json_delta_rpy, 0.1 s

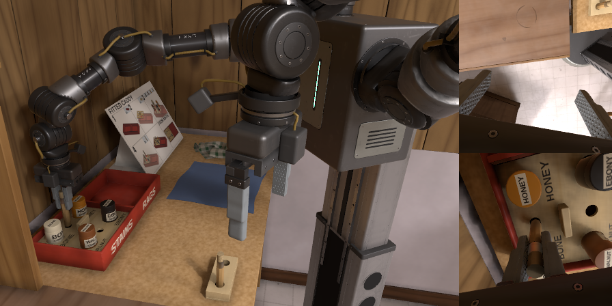R 643 -295 115, 0 -1 -100, -84 54 0, 17. L 370 310 419, 0 0 -100, -81 -59 0, 110. Base. Camera 572 669 683, -36 -83 -42, -92 38 3

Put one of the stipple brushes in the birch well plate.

{"right": {"position": {"x": 0.2, "y": 0.2, "z": -3.9}, "grip": 0.00}}
